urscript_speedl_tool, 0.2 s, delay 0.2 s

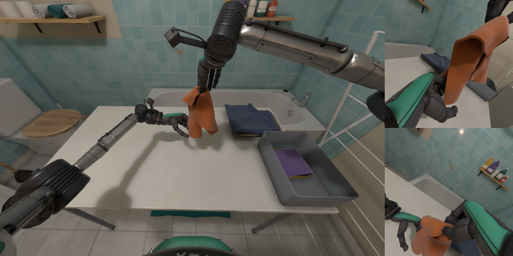R 32 224 421, -9 99 10, 0 -10 100, 0, tips 15 38 124, 21 52 126, 4 49 126, -12 47 122, -27 49 109. L -9 420 401, 69 43 -59, -65 0 -76, 37, tips 15 -21 124, 21 -73 126, 4 -73 125, -12 -74 122, -27 -76 109. Base. Head 0 41. Camera 574, 0 70 71, 100 0 0

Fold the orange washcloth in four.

speedl(in_tool([0.000, 0.000, 0.000, 0.00, 0.00, 0.00]), a=5) # right
rq_move(255) # right
set_thumb([0.000, 0.000, 0.000]) # right
set_index([0.000, 0.000, 0.000]) # right
set_middle([0.000, 0.000, 0.000]) # right
set_ring([0.000, 0.000, 0.000]) # right
set_little([0.000, 0.000, 0.000]) # right
speedl(in_tool([0.000, 0.000, 0.000, 0.00, 0.00, 0.00]), a=5) # left
rq_move(157) # left
set_thumb([0.000, 0.000, 0.000]) # left
set_index([0.000, 0.000, 0.000]) # left
set_middle([0.000, 0.000, 0.000]) # left
set_ring([0.000, 0.000, 0.000]) # left
set_little([0.000, 0.000, 0.000]) # left
set_base([0.000, 0.000, 0.00])
set_head([0.00, 0.00])
